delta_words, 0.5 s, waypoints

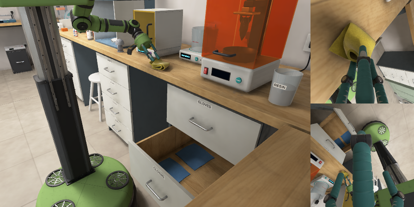R -124 -76 525, 0 100 0, -78 0 -62, 102. L -6 291 1054, 52 64 -56, 36 -76 -53, 28. Camera 1196, -1 47 88, 100 1 0

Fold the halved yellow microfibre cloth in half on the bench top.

R right 0 open 1 L left 22 up 12 away 16 tipaway 7 ccw 5 tipleft 7 open 19
